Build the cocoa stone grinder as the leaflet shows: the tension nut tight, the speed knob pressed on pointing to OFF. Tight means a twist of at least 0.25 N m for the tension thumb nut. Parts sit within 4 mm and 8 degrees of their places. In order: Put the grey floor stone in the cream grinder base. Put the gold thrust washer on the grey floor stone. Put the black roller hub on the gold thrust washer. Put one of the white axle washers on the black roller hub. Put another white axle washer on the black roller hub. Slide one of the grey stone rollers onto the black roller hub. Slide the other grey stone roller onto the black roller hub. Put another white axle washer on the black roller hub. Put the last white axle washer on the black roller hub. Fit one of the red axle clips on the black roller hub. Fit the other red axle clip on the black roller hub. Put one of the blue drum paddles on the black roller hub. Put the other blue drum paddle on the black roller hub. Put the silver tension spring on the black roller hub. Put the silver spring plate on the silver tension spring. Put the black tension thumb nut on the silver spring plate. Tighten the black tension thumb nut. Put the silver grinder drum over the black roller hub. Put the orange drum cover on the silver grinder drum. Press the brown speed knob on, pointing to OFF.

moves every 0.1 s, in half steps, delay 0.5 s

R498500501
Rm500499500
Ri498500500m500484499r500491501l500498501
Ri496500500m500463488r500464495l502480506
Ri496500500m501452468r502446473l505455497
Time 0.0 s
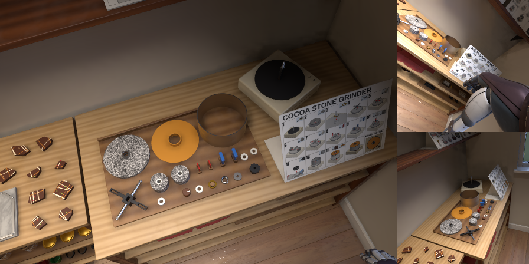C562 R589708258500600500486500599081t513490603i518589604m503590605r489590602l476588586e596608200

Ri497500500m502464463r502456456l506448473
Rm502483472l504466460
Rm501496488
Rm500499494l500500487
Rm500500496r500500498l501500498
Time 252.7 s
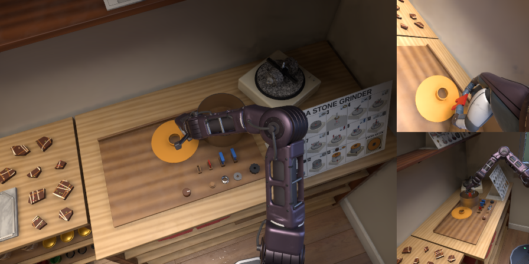C562 R470736375499600499443500582011t515523590i514555592m505538552r492536547l482534543e537655333

B499498499
B494492496
B488484491
B482476486
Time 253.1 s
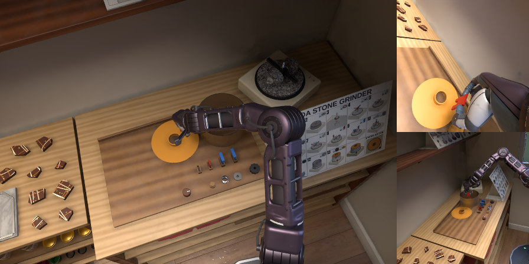C562 R469736377499600500440500580011t515523590i514555592m505538552r492536547l482534543e537657335

B476468481
B471461478
B467456475
B463452472
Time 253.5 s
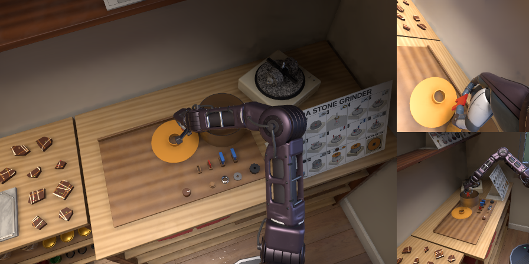C562 R472736379500600500440500580011t514523590i514555592m505538552r492536547l482535543e538658336

B460449470
B460448470
B460448470
B461449470
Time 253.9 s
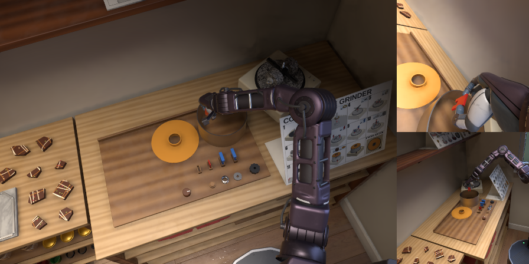C562 R495736396499600500445500584011t514523590i514555592m505538552r492536547l482535543e557658347

B463452472
B465454474
B470460477
B475467480
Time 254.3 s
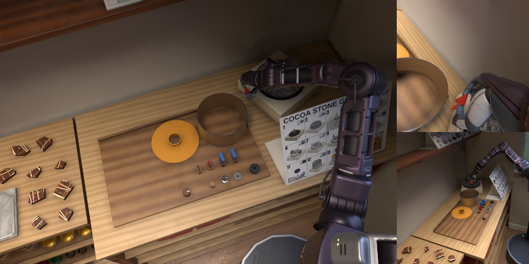C562 R528736416499600500452500588011t514523590i514555592m505538552r492536547l482535543e589658363

B480474484
B486482489
B493489494
hold
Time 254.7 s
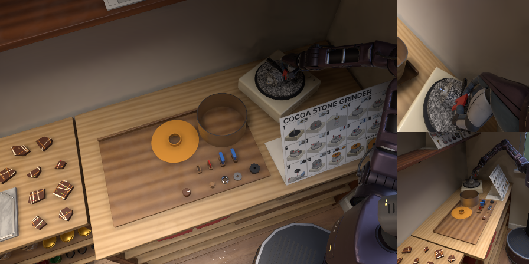C562 R570736436499600500461500592011t514523590i514555592m505538552r492536547l482535543e621657376

hold
hold
hold
hold
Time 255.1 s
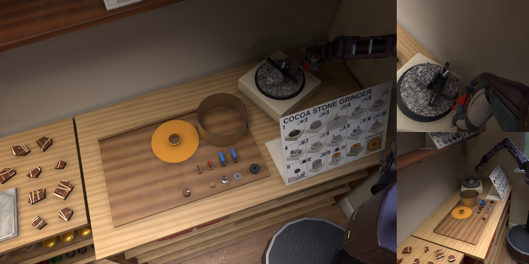C562 R588736442499600500465499594011t514523590i514555592m505538552r492536547l482535543e640657382

R493500528500486500500
R482500557500474500500
R479500573500468500500
R481500572501466502500
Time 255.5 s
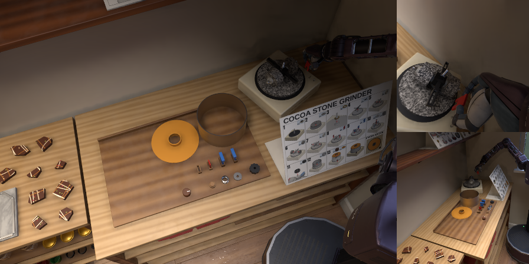C562 R588736443499600500465499594011t514523590i514555592m505538552r492536547l482535543e641657383

R482498570503466501500
R485500565503470501500
R489502542503480501500
Rt499504499i502491496
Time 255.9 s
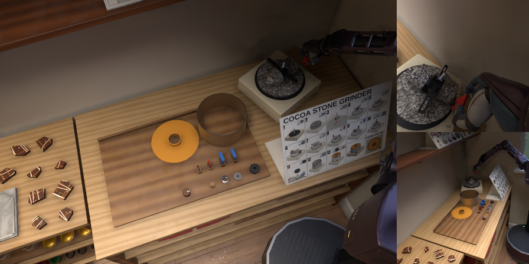C562 R587736449499600500457500590011t514523590i514555592m505538552r492536547l482535543e642663386

hold
R501496496
hold
hold
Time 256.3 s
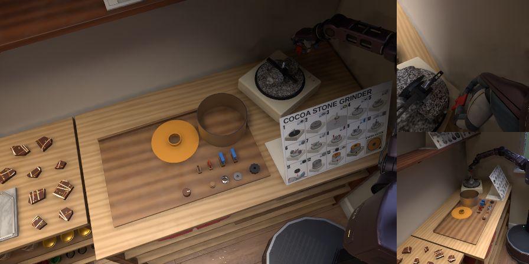C562 R583736465499600499436500577011t514523590i514555592m505538552r492536547l482535543e640680395

R500520494500504500500
R500540489500508500500
R500550489500508500500
R500542494
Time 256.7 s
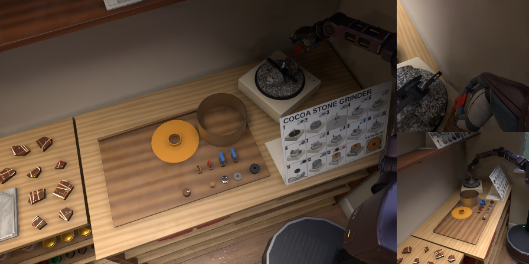C562 R582736466498600500435499576011t513522591i515554592m505538552r492536547l482535543e638682396

R501526497
hold
hold
hold
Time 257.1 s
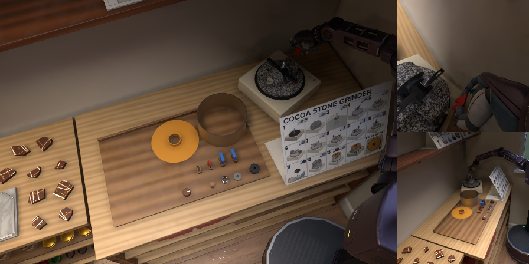C562 R582741465498600500437499578011t513522591i515554592m505538552r492536547l482535543e639682396

hold
Rt501505498i501492496
hold
hold
R498500494501502497500
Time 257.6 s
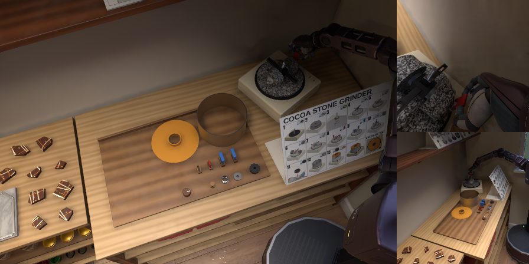C562 R583746465498600500438499578011t513522591i515554592m505538552r492536547l482535543e638684396

R498502494503504497500
R496500495504504499500
hold
hold
hold
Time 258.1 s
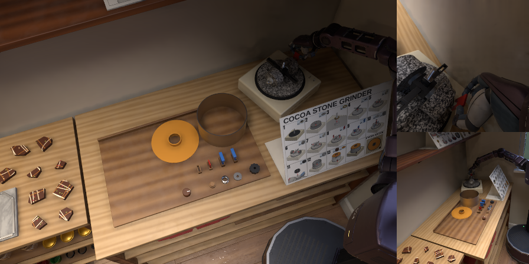C562 R583746465498600500438499579011t514522591i515554592m505538552r492536547l482535543e638684396

R501500497499500498500
R500502500
R500508500
R501516497
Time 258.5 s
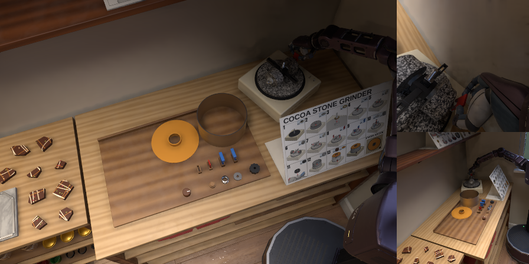C562 R582746464499600502440498580011t514522591i515554592m505538552r492536547l482535543e637683396

R501520497
R499518496
R499512496
hold
hold
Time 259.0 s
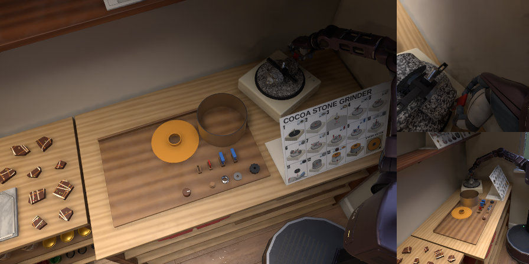C562 R582748465500600502440499580011t514522591i515554592m505538552r492536547l482535543e637683396

hold
R501506497
R501512497
hold
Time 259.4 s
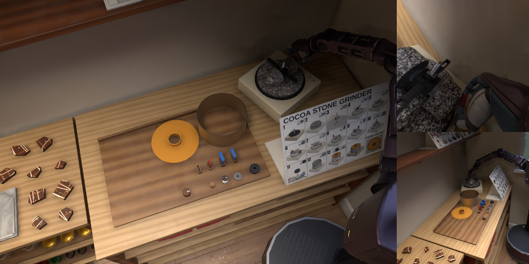C562 R582751465500600502440499580011t514522591i515554592m505538552r492536547l482535543e636684397

R499502498
hold
Rt502505498
hold
hold
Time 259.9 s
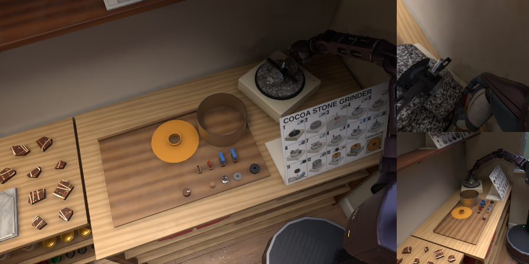C562 R582753465500600502440499580011t514522591i515554592m505538552r492536547l482535543e636685397

Rt500503499i500496498
Rt499500500i500500501
Rt499498500i500502500
Rt499495501i500504500
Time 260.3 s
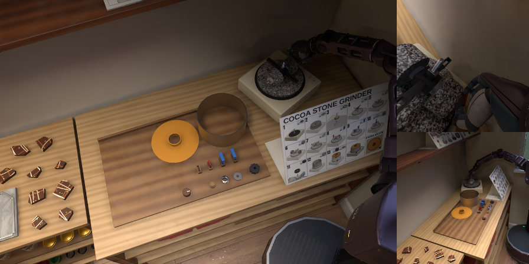C562 R582753465500600502440499580011t514522591i515554592m505538552r492536547l482535543e636685397

Rt498492499i499509499m500499502r500500501l500500501
Rt499492499i499509499m500499506r500498505l500500503
Rt500497499i499505499m500499507r500499503l500499503
Rt501500500m500499506r500498505l501498505
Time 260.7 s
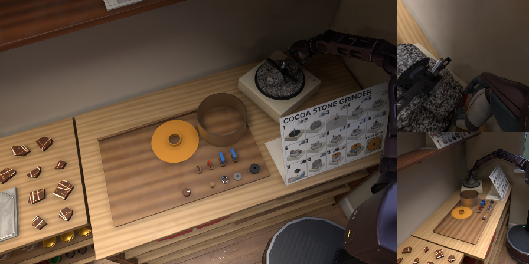C562 R582753465500600502440499580012t515522591i514555592m505538552r492536547l482535543e636685397

R499492496m500500505r500499504l501498503
R499482496t500501500
R501470496l500500501
R501460497r500500501l500500502
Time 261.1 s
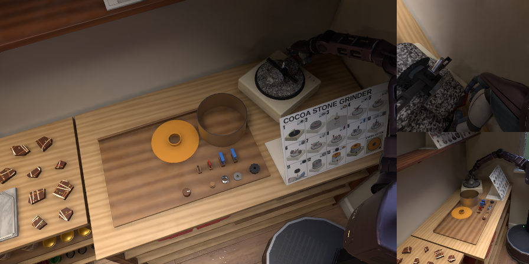C562 R582753465500600502440499580024t513514590i514564591m505537556r492535550l481535545e636685397

R501464497
Rl500500501
hold
hold
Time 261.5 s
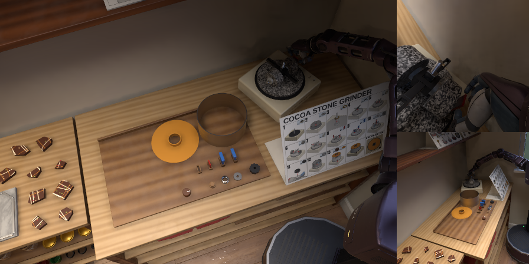C562 R582751465500600502440499580023t514515590i513564591m505537562r492534554l482533548e636685397

R503480478499506498500e507470489
R507462455501514496500
R515446433502520495500
R521446422502522493500
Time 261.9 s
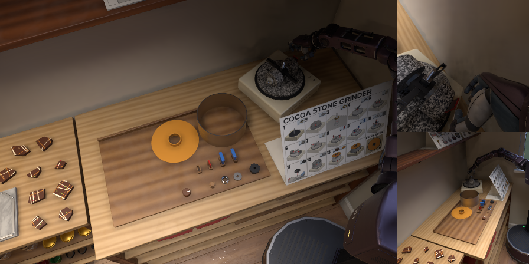C562 R583746465500600502440499580023t514515590i513564591m505537562r492534555l482533550e637683396

R525456415500526494500
R525472410499528492500
R524496407499528492500e497436455
R523516409499528492500e519478476
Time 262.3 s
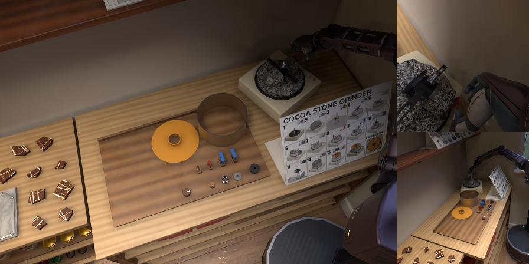C562 R583742461501600502443499582023t514515590i513564591m505537562r492534555l482533550e638677394

R519524423500524494500e524498489
R517522441501518496500e511498494
R509514465499510496500
R501504485499504498500
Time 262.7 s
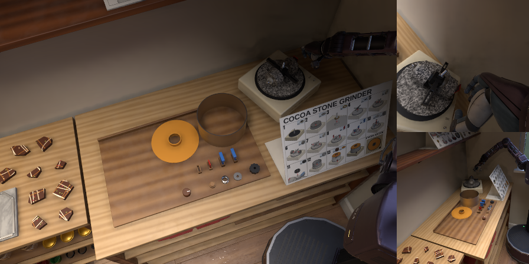C562 R589733443507600503461500592023t514515590i513564591m505537562r492534555l482533550e639657383

hold
R499500498
hold
B502502504
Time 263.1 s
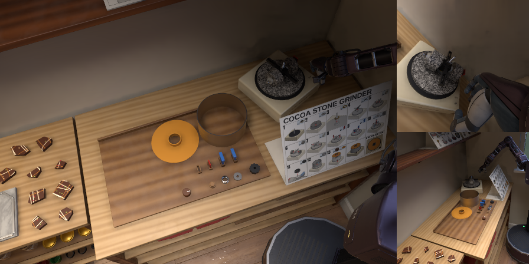C562 R594738429510599502475501597023t514515590i513564591m505537562r492534555l482533550e643653379

B507510514
B514520529
B521531544
B527539556
B530545564
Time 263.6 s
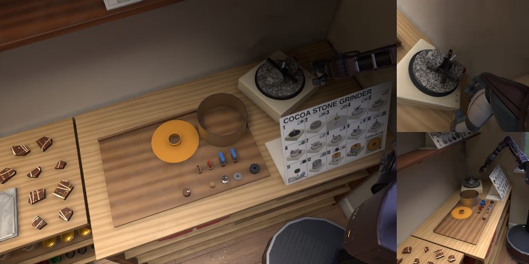C562 R594738428511599501476501597023t514515590i513564591m505537562r492534555l482533550e642653379

B531548569
B531549569
B531547567
B529543561
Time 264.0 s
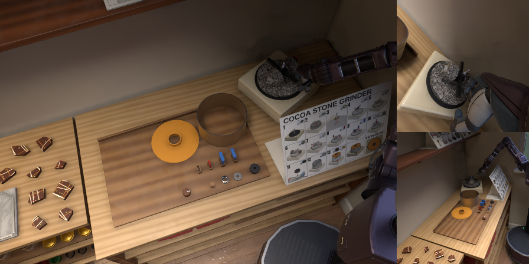C562 R574738421510599502468501595023t514515590i513564591m505537562r492534555l482533550e625653376

B524535551
B518527539
B511516524
B504506509
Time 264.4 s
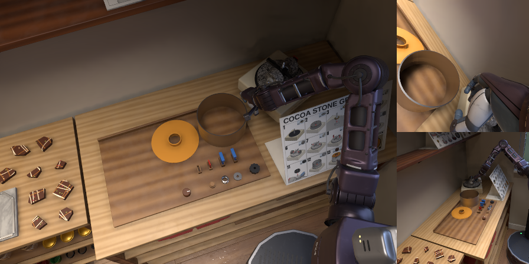C562 R529738400510599504451501587023t514515590i513564591m505537562r492534555l482533550e584653362

hold
hold
hold
hold
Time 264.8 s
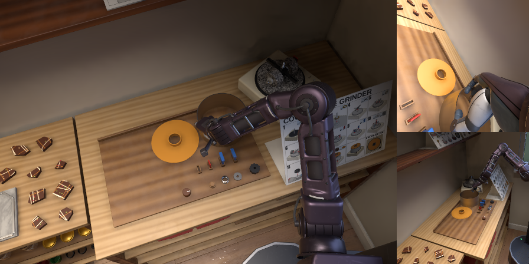C562 R491738371510599506437501578023t514515590i513564591m505537562r492534555l482533550e555653346

R507538489502514496500
R518580486505530493500
R520602484505538493500
R518600482507538493500e434568528
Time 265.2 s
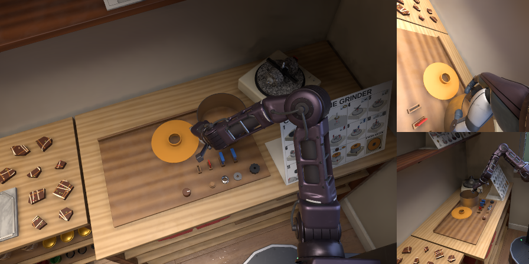C562 R487738367509599506435501576023t514515590i513564591m505537562r492534555l482533550e552653345

R518598482507538493500e431570520
R518592482505536493500e434570514
R511558489502522496500
R507522495502508498500
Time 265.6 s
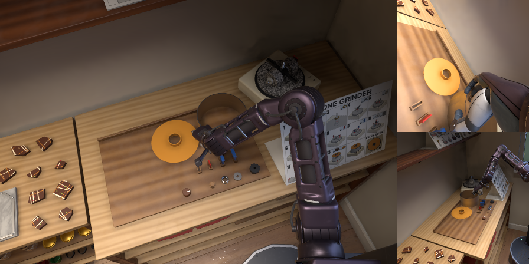C562 R488743366511599506440502580023t514515590i513564591m505537562r492534555l482533550e548657347

hold
hold
hold
hold
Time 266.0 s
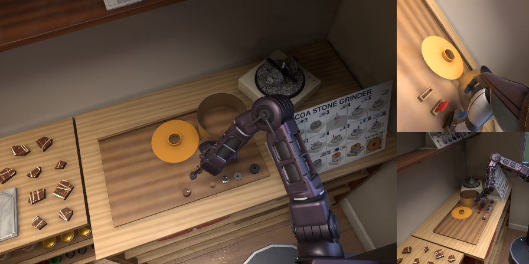C562 R492766362519598506467500594023t514515590i513564591m505537562r492534555l482533550e534671351

hold
R498498500
hold
hold
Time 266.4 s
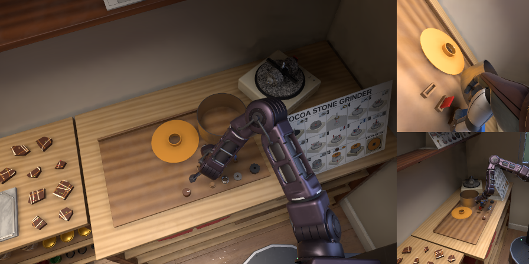C562 R493769362520598507470500595023t514515590i513564591m505537562r492534555l482533550e532673351

hold
R499524496500498500500
R497548496500496500500
R497552496
R498538498
R500518498
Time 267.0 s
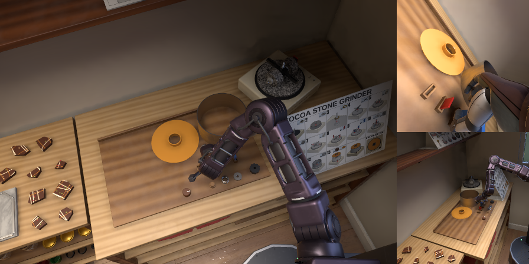C562 R493769362520598507470500595023t514515590i513564591m505537562r492534555l482533550e532673351

R500506498
hold
hold
hold
